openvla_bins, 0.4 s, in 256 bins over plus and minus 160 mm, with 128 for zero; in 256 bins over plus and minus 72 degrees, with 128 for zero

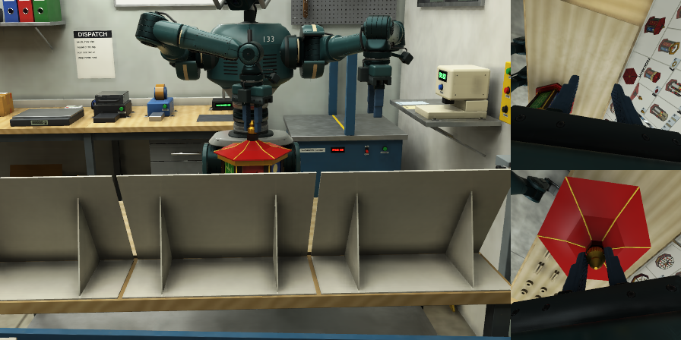R -8 -122 1600, 2 96 28, 79 16 -59, 27. L 309 -154 1451, 1 96 28, 6 28 -96, 51. Base. Camera 597, -1 -96 -28

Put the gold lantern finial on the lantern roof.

128 129 128 129 213 152 0 128 128 128 128 128 128 117 128 128 128
